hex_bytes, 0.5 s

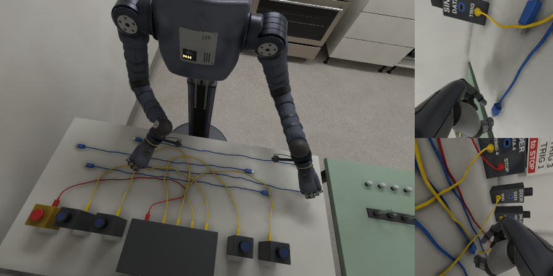R -254 815 320, -64 76 10, -15 0 -99, 14, tips 16 27 124, 15 67 126, 6 44 74, -10 41 66, -22 39 59. L 496 813 212, 64 77 -10, 15 0 99, 14, tips 15 -26 124, 15 -68 126, 7 -43 74, -10 -40 66, -21 -39 59. Base. Camera 850, 6 87 49, 100 -7 0

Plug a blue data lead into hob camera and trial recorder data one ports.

8A881D8C6800800800F2C7F48257FA7FC7D77FC7FF80980C8007F37FE80A8008008C78008F67D37F97E4DA4800800800800800800800800800800800800800800800800800800
